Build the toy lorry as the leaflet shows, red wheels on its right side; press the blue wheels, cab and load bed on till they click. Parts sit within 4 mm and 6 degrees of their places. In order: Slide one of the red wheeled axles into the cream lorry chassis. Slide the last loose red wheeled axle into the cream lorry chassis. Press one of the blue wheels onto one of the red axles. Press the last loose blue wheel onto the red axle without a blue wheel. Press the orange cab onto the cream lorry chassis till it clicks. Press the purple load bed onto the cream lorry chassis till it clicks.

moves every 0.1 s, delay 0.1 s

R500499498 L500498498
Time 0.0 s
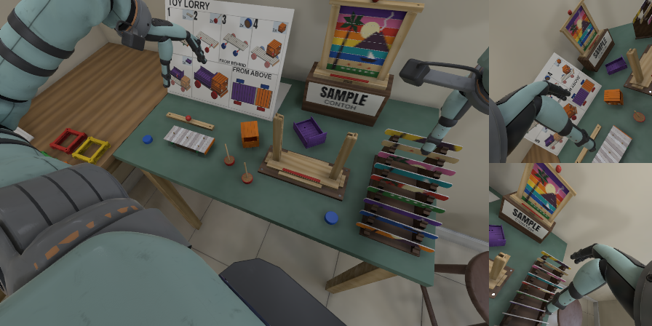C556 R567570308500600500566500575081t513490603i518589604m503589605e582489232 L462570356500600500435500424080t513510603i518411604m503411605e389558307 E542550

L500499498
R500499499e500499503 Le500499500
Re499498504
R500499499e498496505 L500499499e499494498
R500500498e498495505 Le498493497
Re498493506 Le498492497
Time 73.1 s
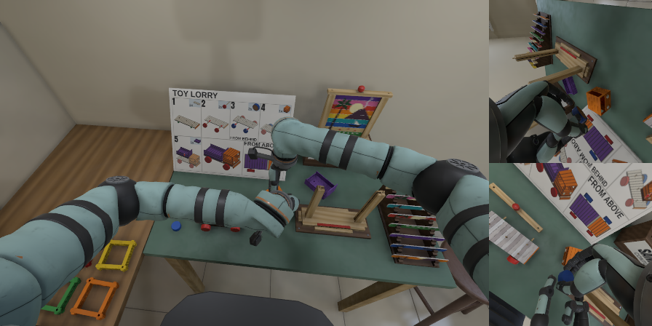C550 R520638337489580440512561579022t513521604i518554605m504557606e581577299 L522637333472565570405472488028t513489605i513433605m505463562e440595305 E506549

L498502502
Rm500493497 L499499500
hold
Lt500498500i500503500
Lt500495500i500505500
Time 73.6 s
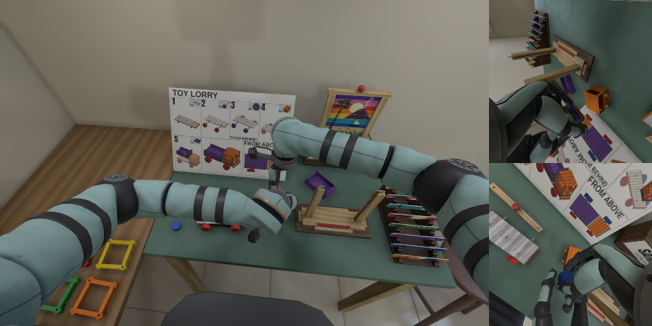C550 R520638337489580440512561579022t513521604i518554605m503557605e581577299 L521639334472565570405471488028t513489605i513433605m505463562e439594305 E506549

Li500505500
Lt500495500i500505500
Lt500495500i500506500
Lt500495500i500506500
Lt500495500i500501500
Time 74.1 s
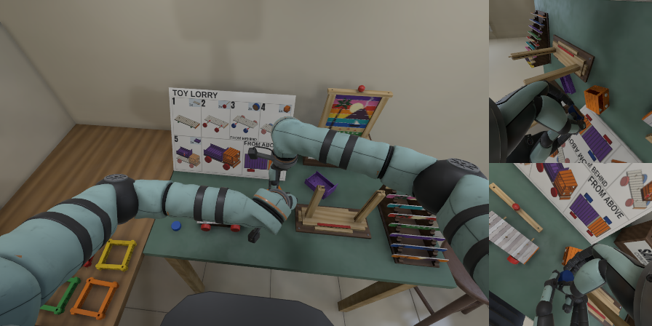C550 R520638337489580440512561579022t514521604i518554605m503557605e581577299 L521639334472565570405471488018t513482605i513440606m506463562e439594305 E506549

Lt499495500
Lt500495499i501507499
Lt500491497i501513497m500500498
Lt501487496i502517495m500500497
hold
Lt501486497m500500497
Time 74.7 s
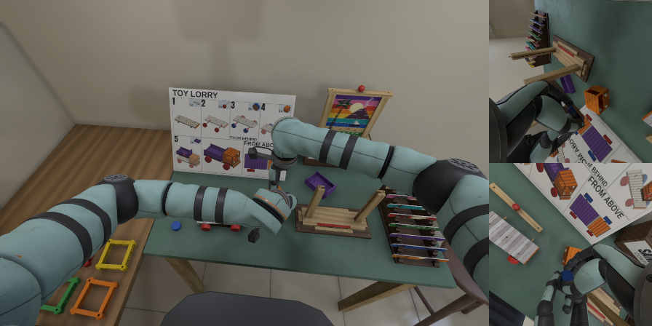C550 R520638337489580440512561579022t514521604i518554605m503557605e581577299 L521639334472565570405471488014t513480604i512442605m506463560e439594305 E506549

Li502515496
Lm500500497
Rt500510498i499495499m501496499
Rt500503500i500498500m500498500
Rt500499500i500501500m500501500 Lm500500498
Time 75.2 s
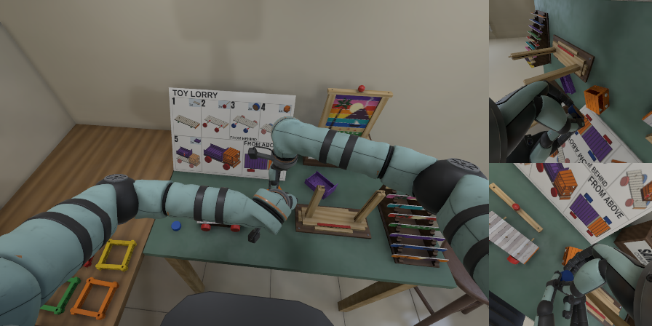C550 R520638337489580440512561579022t514521605i518554605m503557605e581577299 L521639334472565570405471488014t513480605i512442605m506463556e439594305 E506549

Rt500499500i500501500m500501500
Rt500499500i500502500m500502500
Rt500498500i500502500m500503500 Lm500499498
Rt500494500i500507500m500506500
Rt499488499i500512500m500510500
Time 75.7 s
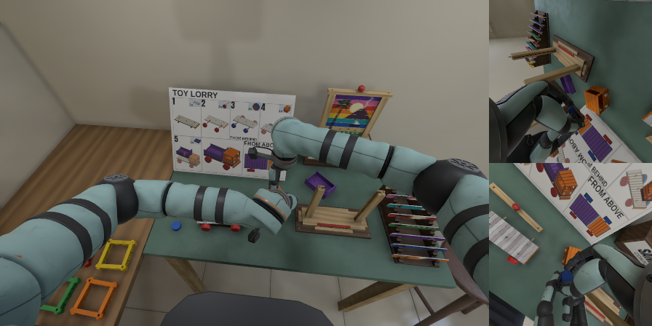C550 R520638337489580440512561579027t514518605i518557605m503560605e581577299 L521639334472565570405471488014t513480605i512443605m506462553e439594305 E506549

Rt499488499m500508500
Rt499490499
Rt499493500
Rt500495500
Rt500497500
Rt501499500
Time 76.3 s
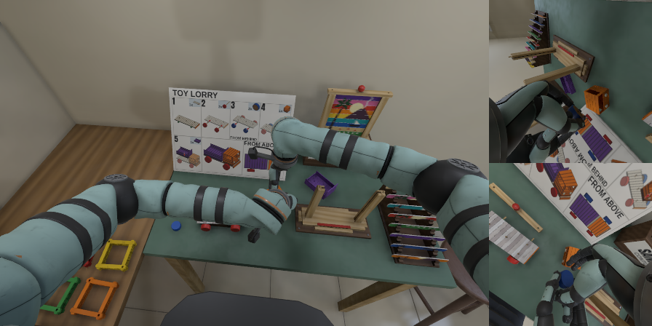C550 R520638337489580440512561579050t512506604i518568605m503569605e581577299 L521638334472565570405471488015t513480605i512443605m506462553e439594305 E506549

R499497499t501500500
R500494502t501501500
R501490505
R504483508501498500500t502502501
R509475510502495500500t501503501
R518466507505489501500t500503500 L499501497
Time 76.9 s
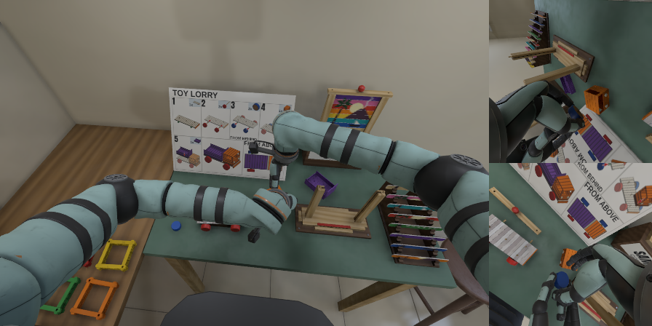C550 R521634339490580441510560579049t512507604i518568605m503569605e581574300 L521639334472565570405471489015t513480605i512443605m506462553e439594305 E506549

R525461501508483502500i500497500m500497500 L496503496498500499500
R527465494510478502500t500504500i500495500m500495500 L488501500494499496500
R523475488511476502500t500505500i500495500m500495500 L480498504489498494500
R510497480512475502500t500505500i500495500m500495500e525514481 L473497510483499493500
R498520472512475502500t500504500i500495500m500495500 L469495515478500492500
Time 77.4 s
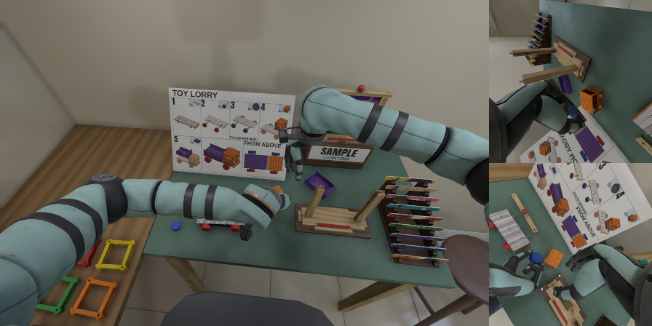C550 R533617339505589454481546587040t513512605i518564605m503564605e596567296 L516640334474573564404475490015t513480605i512443605m506462553e432593305 E506549

R490535467511475502500t500504500i500495500m500495500 L469495517476501492500
R486542464511475502500t500504500i500495500m500495500 L471498517476502493500
R486544463511476503500t500504500i500495500m500495500 L475504516476502493500
R487543463512476503500t500505500i500495500m500495500 L478513514476501493500
R486542464512475502500t500505500i500494500m500495500 L482525512477501493500
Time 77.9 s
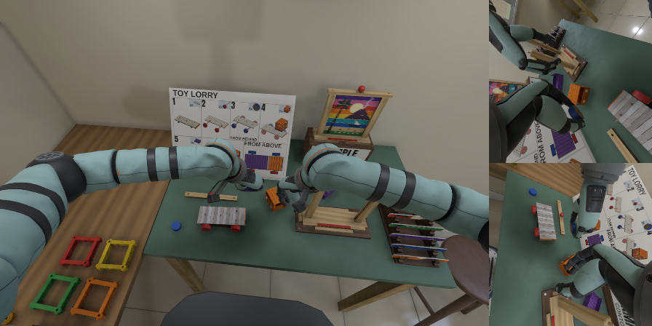C550 R530637323517597481439525575026t513518605i518556605m503557605e604586282 L501641342487595527401487500015t513480605i512443605m506462553e417581308 E506549

R483540467512475502500t500505500i500494500m500495500 L486535510479501493500
R475534478512476503500t500505500i500494500m500495500 L489536507482501495500
R466527490512476503500t500505500m500495500 L492534504486501496500
R458520499512475502500t500505500 L495529501492501497500
R453515506512476502500t500505500 L497522499497500499500
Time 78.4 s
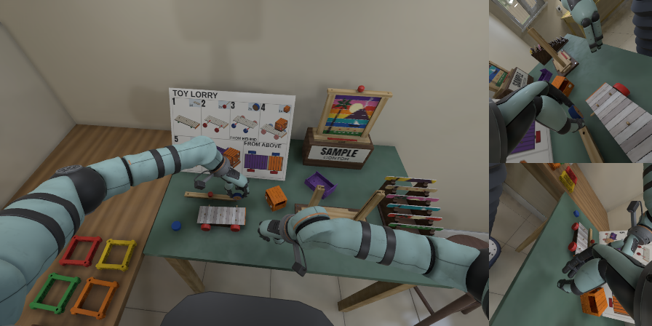C550 R517657310515598512410508542011t513525605i518548606m503549606e600601272 L494659346498599490400499505015t513480605i512443605m506462553e424590306 E506549

R456513509510478503500t500505500 L499514498
R462511509509481503500t500504499i499497499m500498499 L500507499
R475510508507488502500t499502500i499500500m500499500 L500502499
R488508508504494501500
R496505506501497500500i500501500m500501500
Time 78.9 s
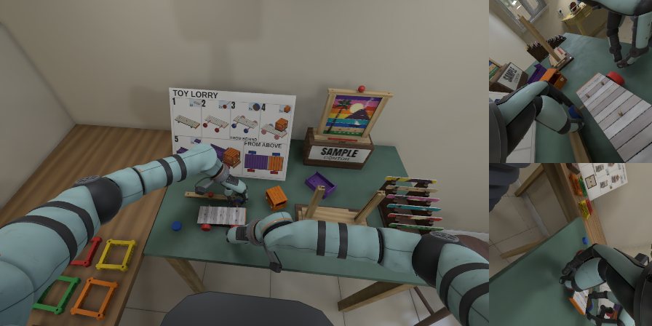C550 R496666315503594533400500507002t513531604i517546605m503546605e585603280 L494667346499599487400500505015t513480605i512443605m506462553e430594304 E506549

R500502503
R500500501
hold
hold
hold
